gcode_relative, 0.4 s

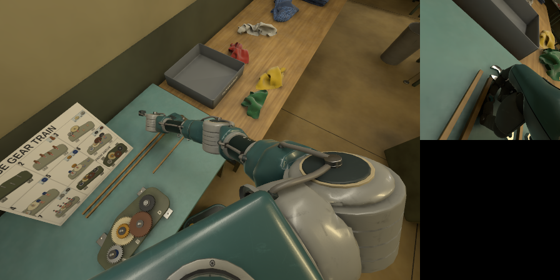R 608 -57 845, 0 0 -100, 54 -84 0, 5, tips 18 32 105, 19 61 107, 7 44 72, -10 40 64, -21 39 57. Base. Camera 111 -29 1614, 40 -19 -90, -43 -90 0

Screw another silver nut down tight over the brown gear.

G91 G1 X-0.4 Y0.4 Z6.8 A0.0 B0.0 C0.0 S0.0
M100 (thumb) -0.3 1.8 0.3
M100 (index) -0.1 -2.3 0.5
M100 (middle) 0.1 0.2 -4.7
M100 (ring) 0.1 -0.1 -4.5
M100 (little) 0.3 0.1 -2.9
